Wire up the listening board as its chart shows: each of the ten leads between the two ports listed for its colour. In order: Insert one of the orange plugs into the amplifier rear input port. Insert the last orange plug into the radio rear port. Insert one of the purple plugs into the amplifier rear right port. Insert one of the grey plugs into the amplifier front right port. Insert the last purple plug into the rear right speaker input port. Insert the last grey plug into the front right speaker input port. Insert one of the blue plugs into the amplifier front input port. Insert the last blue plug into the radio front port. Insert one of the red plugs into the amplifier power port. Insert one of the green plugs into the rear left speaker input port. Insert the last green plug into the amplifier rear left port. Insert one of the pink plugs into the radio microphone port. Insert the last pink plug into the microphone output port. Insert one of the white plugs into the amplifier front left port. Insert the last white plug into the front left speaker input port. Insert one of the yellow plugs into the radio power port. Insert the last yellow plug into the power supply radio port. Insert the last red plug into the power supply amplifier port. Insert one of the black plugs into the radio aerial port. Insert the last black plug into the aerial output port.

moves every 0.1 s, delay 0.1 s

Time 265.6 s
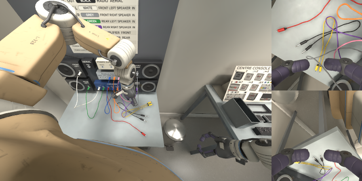C550 R581635273467590529434500425020t500481630i500518631e634551212 L492616324503600503438499578020t500519630i500482631e443521333 E526550

L499499500
hold
B500500497
B500500486
B500500469
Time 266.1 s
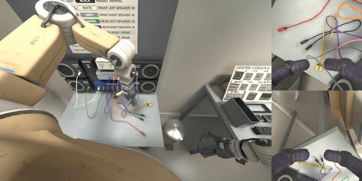C550 R581635273467590529434500425020t500481630i500518631e634551213 L492616325504600503438500578020t500519630i500482631e443521333 E526550

B500500454
B500500444
B500500440
B500500442
B500500448
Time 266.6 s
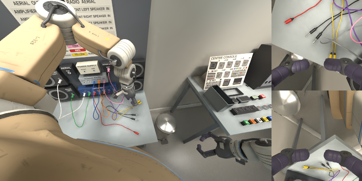C550 R581635273467590529434500425020t500481630i500518631e634551215 L492616325504600503438500578020t500519630i500482631e440521332 E526550

B500500461
B500500480
hold
hold
hold
